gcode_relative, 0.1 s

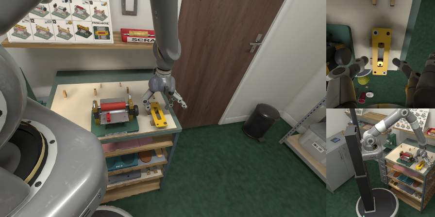R 588 25 881, 0 0 -100, 70 -72 0, 67, tips 0 -46 176, 30 125 157, 0 44 178, -30 124 157. Base. Camera 65 -191 1374, 70 26 -66, 45 -88 13

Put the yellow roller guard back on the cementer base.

G91 G1 X0.3 Y-0.1 Z-10.0 A0.0 B0.0 C0.0 S68.1
